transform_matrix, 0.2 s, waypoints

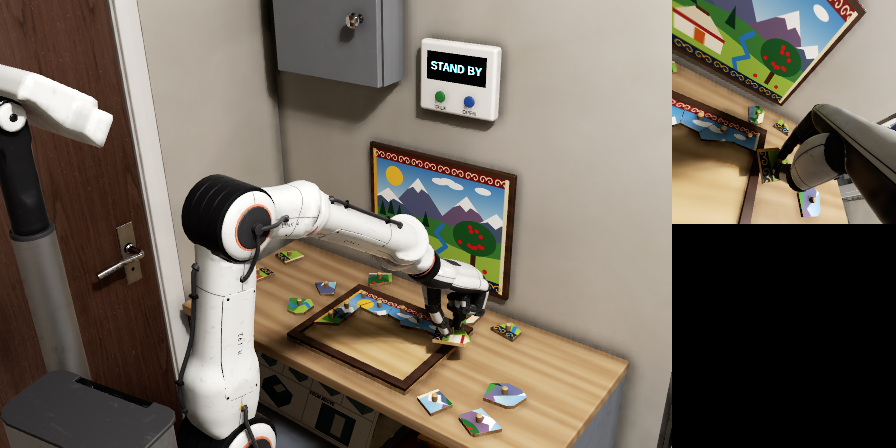R 608 -156 92, 5 -4 -100, 89 -45 6, 0, tips 21 52 177, 23 81 178, 9 63 92, -15 60 81, -31 58 74. Base. Camera -583 -567 952, 78 44 -45, 47 -88 -5
matrix: 0.453 0.890 0.047 0.608 0.891 -0.452 -0.042 -0.156 -0.016 0.061 -0.998 0.092; gripper: 0.000; thumb: 0.021 0.052 0.177; index: 0.023 0.081 0.178; middle: 0.009 0.063 0.092; ring: -0.015 0.060 0.081; little: -0.031 0.058 0.074
base: 0.000 0.000 0.000

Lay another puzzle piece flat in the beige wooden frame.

matrix: 0.263 0.964 0.050 0.604 0.965 -0.262 -0.010 -0.107 0.003 0.051 -0.999 0.092; thumb: 0.022 0.059 0.175; index: 0.023 0.075 0.176; ring: -0.014 0.060 0.081; little: -0.030 0.058 0.075
